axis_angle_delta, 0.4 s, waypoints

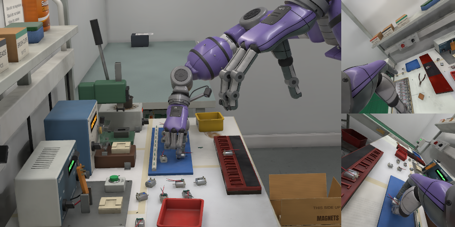R 432 -411 27, 0 0 -100, 53 85 0, 11, tips 15 28 125, 15 66 126, 7 43 74, -10 40 66. L 534 264 370, 0 0 -100, -100 0 0, 96, tips 15 12 123, 21 -106 124, 4 -106 125, -13 -107 122. Base. Camera 903 948 570, -30 -91 -28, -95 32 -3

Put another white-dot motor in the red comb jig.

right position: 0.0 0.0 -0.3; rotation: -0.69 -0.66 0.29 0.1; gripper: 0.6; thumb: 0.0 0.4 0.0; index: 0.1 -0.6 0.0; middle: 0.0 0.0 0.0; ring: 0.0 0.0 0.0
left position: 0.0 0.0 0.0
base: 0.0 0.0 0.0
